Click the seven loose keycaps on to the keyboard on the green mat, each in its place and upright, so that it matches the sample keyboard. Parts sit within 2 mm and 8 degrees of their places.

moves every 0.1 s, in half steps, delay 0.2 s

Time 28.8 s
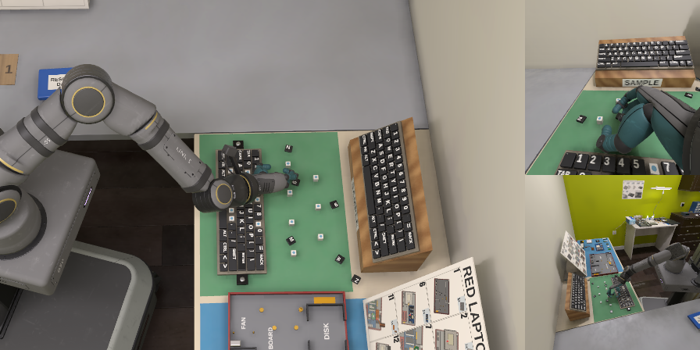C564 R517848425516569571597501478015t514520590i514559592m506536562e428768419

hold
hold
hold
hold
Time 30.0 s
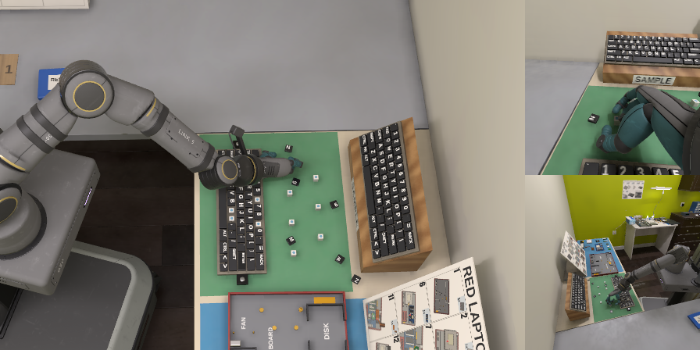C564 R519853433517574565597500474015t514520590i514559592m506536562e427771423

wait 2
R508506513
R518514531500498500500
R525520542500496500500
R524524544
R518522531500496500500
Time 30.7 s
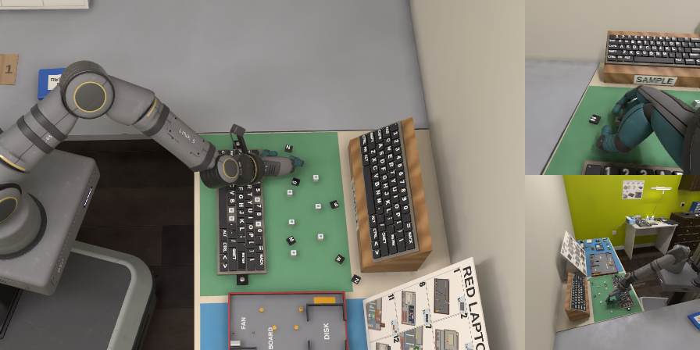C564 R520854434517574565597500474015t514520590i514559592m506536562e427772423

R511520522e507528505
R507514511
R503510505
hold
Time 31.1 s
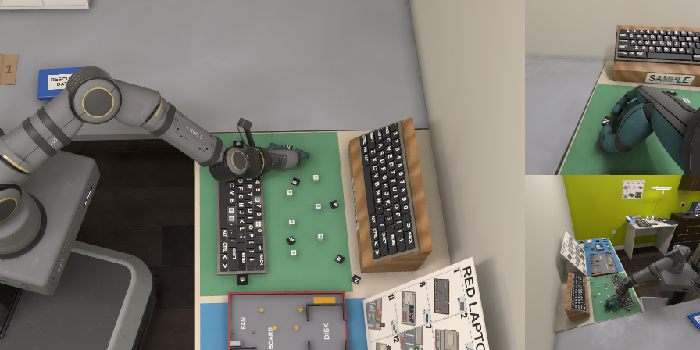C564 R523858440516574566597500477015t514520590i514559592m506536562e429777423

hold
hold
Rt500503500i500498500
Rt500505500i500495500
hold
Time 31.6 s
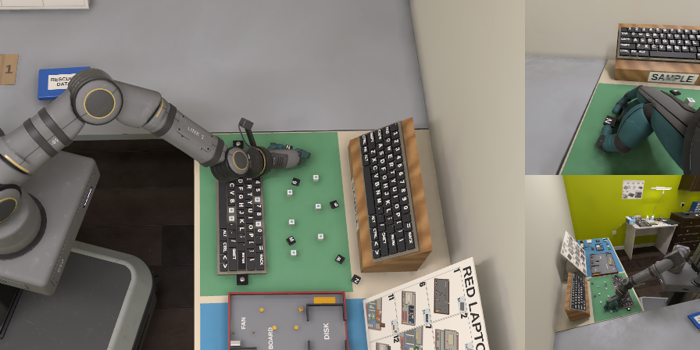C564 R524859441516574566597500477015t514520590i514558591m506536562e429778423

Ri501496500
Rt500502500i501496500
Ri501496500
R500502498t500502500i500496500
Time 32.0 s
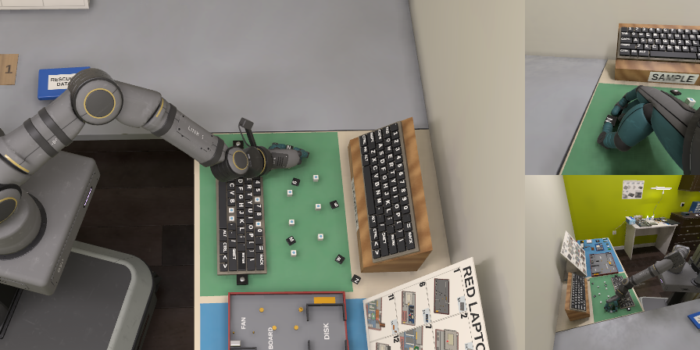C564 R524859441516574566597500477008t515525590i515553591m506536562e429778423

Rt499499500i499499500
Rt499503498i500497498m500500498
R500498498t500507497i501494497m500500497
R498492498t500508496i501493496
R498482498t501509496i502492496m500500497
R500472498t500506498i501494498m500500497
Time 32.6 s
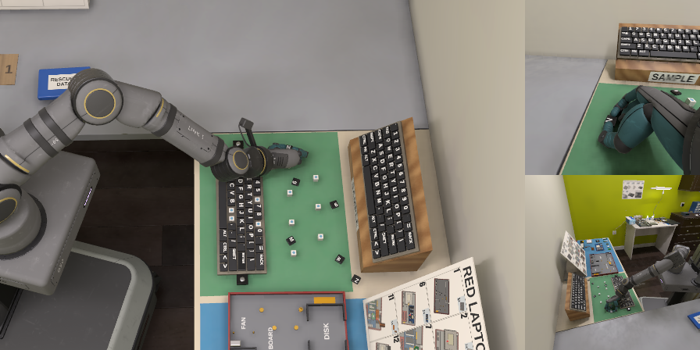C564 R524859441516574566597500477005t515525590i515551591m506537560e429778423

R500466498t500504499i500496499
R500466498i500496499m500500497
hold
Rm500500497
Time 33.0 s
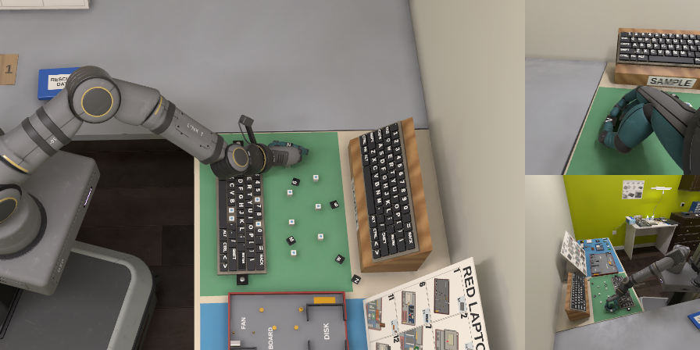C564 R524855441516574566597500477005t515526590i515551592m506537557e429776423

hold
R500496498
hold
hold
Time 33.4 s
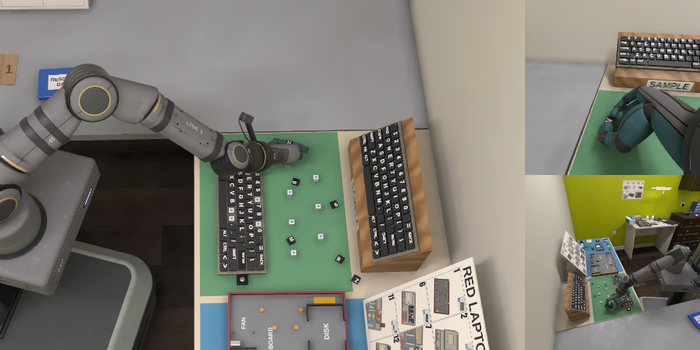C564 R524853441516574566597500477005t515526590i515550592m506537554e428774422

R503486496502506498500t501503499m500501500
R507476491506512499500i501497498
R510468483508524497500t500502499i500498499m500500501e487486508
R511470475510532497500m500500502e482488514
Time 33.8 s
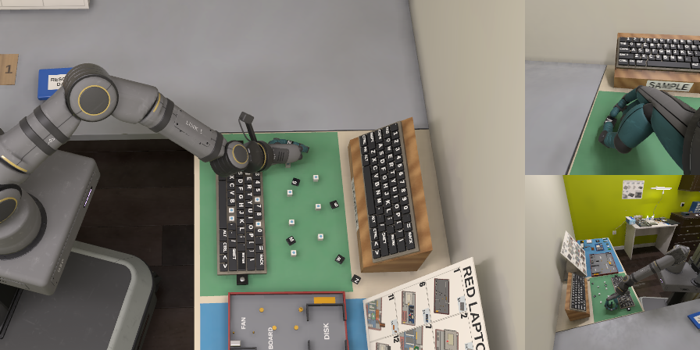C564 R524852441517573566597500476006t515525590i515550592m506537554e428773422

R510474471511540495500m500500503
R509478467511544493500
R503484464511546493500
R495486461509546495500
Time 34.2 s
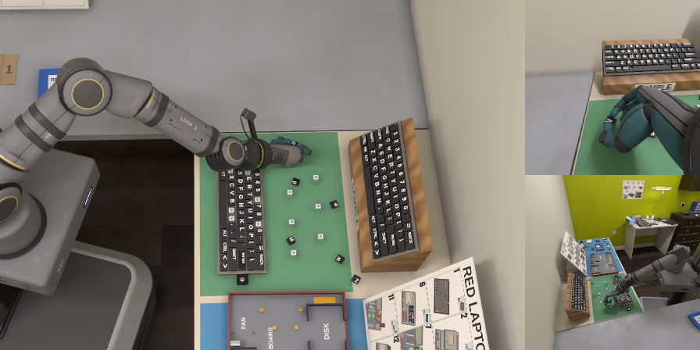C564 R527847437531569566590500457006t515525590i515550592m506537556e425771425

R488490458506548497500
R482492455503550496500
R472494454500550498500
R464496451498550500500
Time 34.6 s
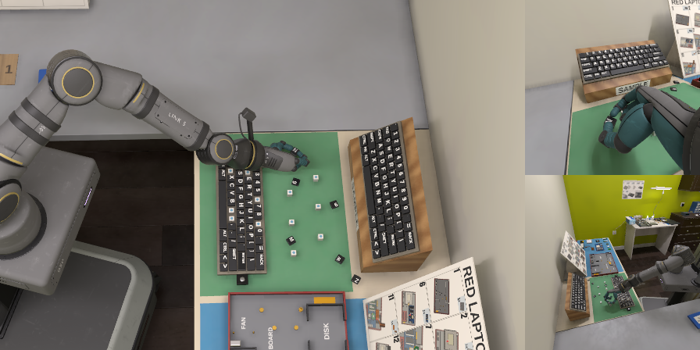C564 R526845431546566560579500438006t515526590i515550592m506537557e421771428

R457496448498550502500t500503499i500497499
R451498447497550506500
R443500446495550507500t501504499i501496498
R437502445495550509500m500500499
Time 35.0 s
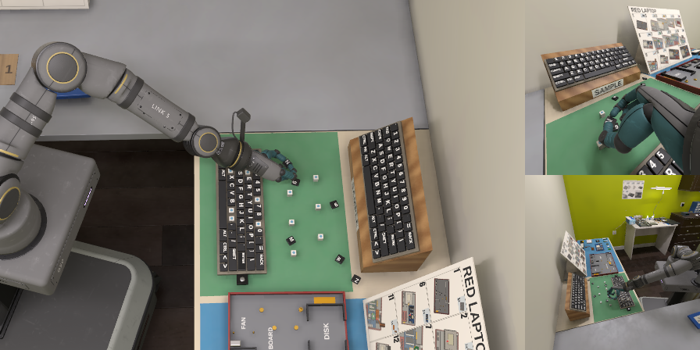C564 R521845423561566545559500420005t515526590i515550592m506537557e413773435

R431504442492548511500
R425506443494546513500
R421508441494544517500
R419512442495544520500e469482504
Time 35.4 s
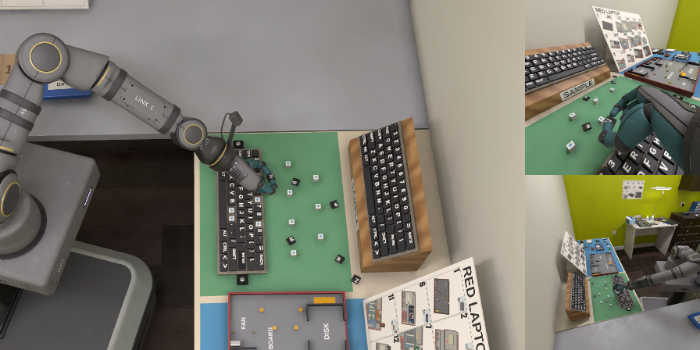C564 R512845414566570526537500407005t515526591i515550592m506537556e404775440

R423516445495540520500e478482501
R430520452496534518500e486484498
R443524462496526514500e490494501
R457524472498520512500e496500501
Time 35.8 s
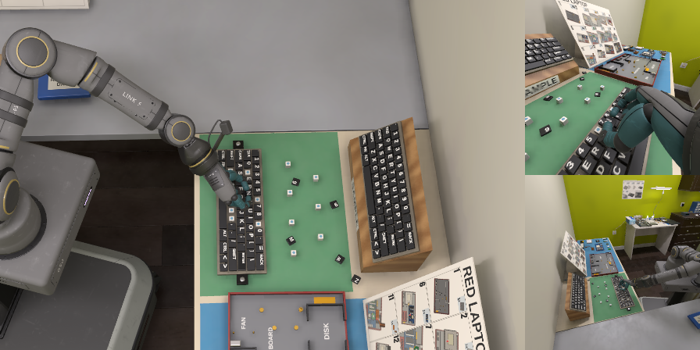C564 R498848404563577508513500401005t515526591i515550592m506537556e398772442

R476518483t500503499i500497499e500504502
Re502502500
Rm500500501
R498502498
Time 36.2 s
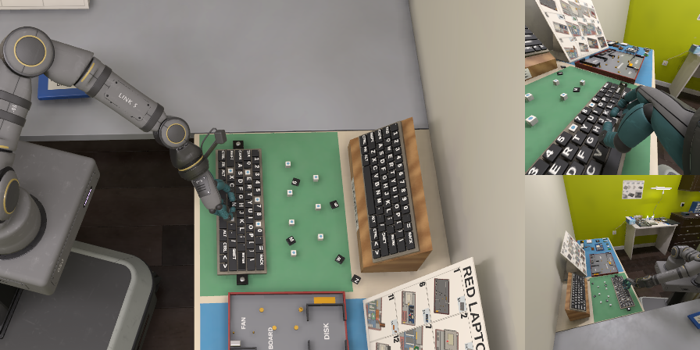C564 R493851401560580503504500400006t515525591i515550592m506537556e397772442

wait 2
R500500498
R500502498t500504498
R500510498500498500500t500505498i501496498
R501518496500496502500m500500499
R501522496t500506498i501495498m500500498
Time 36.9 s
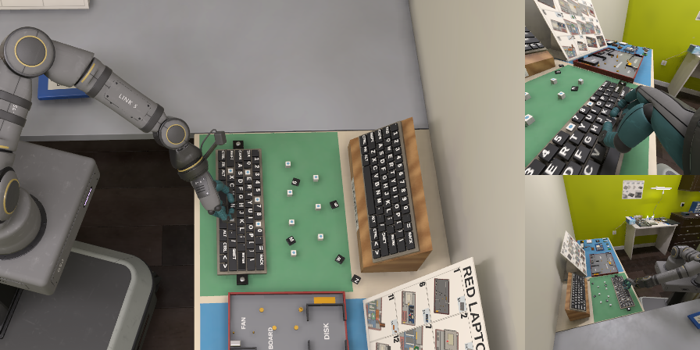C564 R492851401560580502504500400006t515525591i515550592m506537557e398772442

R501520496
R500514498
R500510498t500504498i500496498m500500499
Rt500501499i500499499m500501500
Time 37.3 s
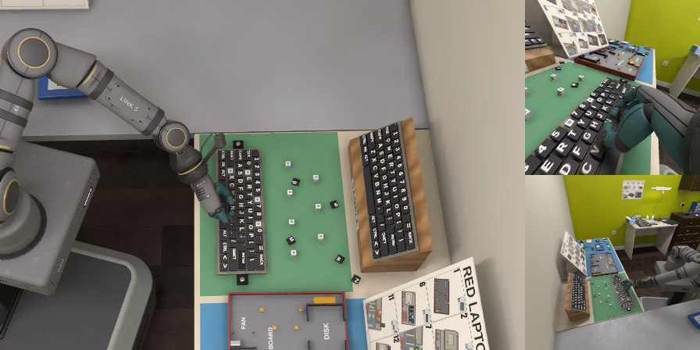C564 R492855400559581503506500400005t515526591i515550592m506537555e399774442

Rt500499500i500501500m500500501
Rt500498500m500500501
Rt499497500i500502500
Rt499496501i500503500
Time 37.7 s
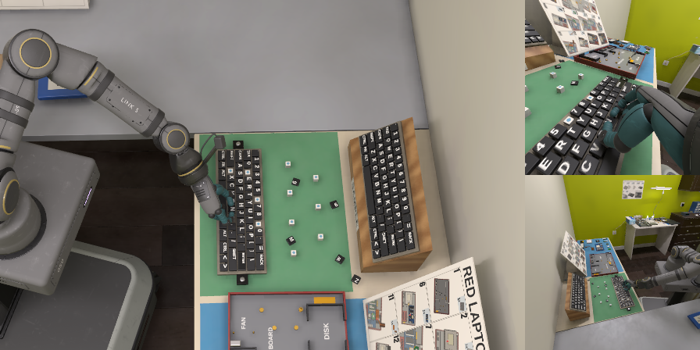C564 R492855400559581503506500400006t515525591i515550592m506538555e399775442

Rt499495501i500504500
Rt499495501
Rt499495501
R502500500t498496501
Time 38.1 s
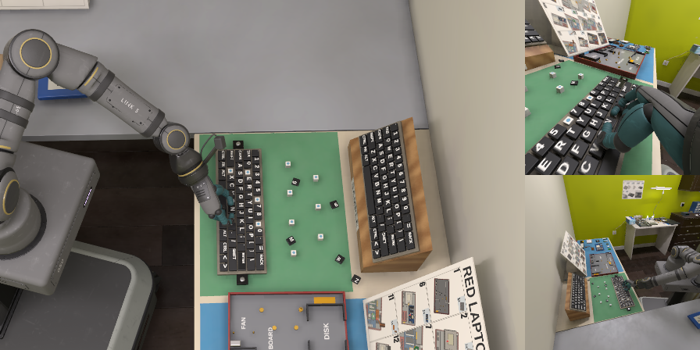C564 R492855400559581503506500400010t516523590i515553592m506537555e399775442

R502498500
R502494500t498497501
R500492498
R500492498
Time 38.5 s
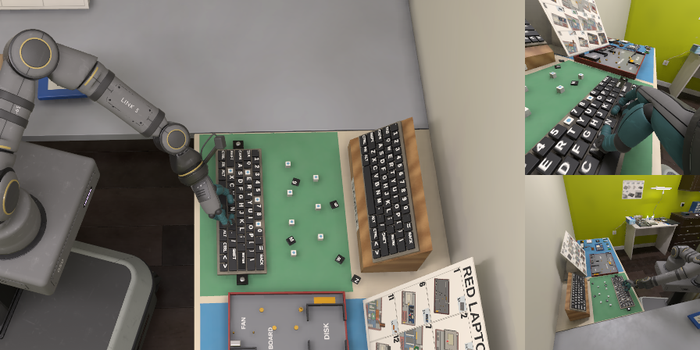C564 R492855400559581503506500400014t515519591i515555592m506537555e399775442

Rt500502500i499502500m500499502
Rt500504500i499501500m500499504
Rt500503499i500496499m499499507
Rt501506499i501494499
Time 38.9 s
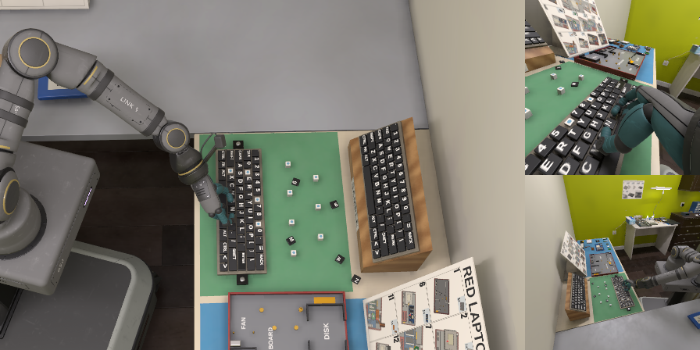C564 R492854400559581503506500400015t514519591i515556592m506537556e399774442

Ri501495500
Ri501495500m500501501
Rt500503500i500495500
Ri500495500
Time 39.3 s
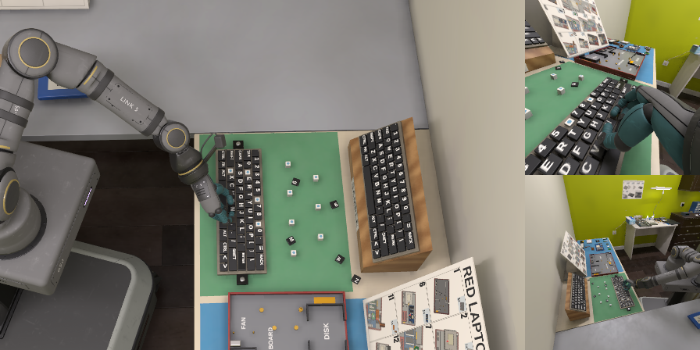C564 R492854400559581503506500400007t514524590i515551592m505536562e399774442

Rt500503500i500495500
Rt500503500i501495500
Rt500504500
Rt500504500
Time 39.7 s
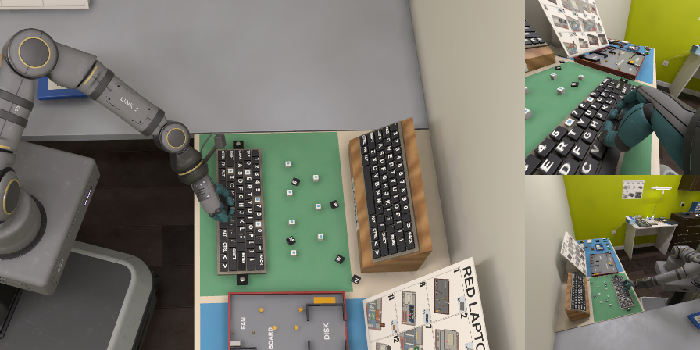C564 R492854400559581503506500400000t515528591i516545592m505537562e399774442

Rt500505500
R500502498t500505500
R500506498t500505500
R500510498t500500499i500499499
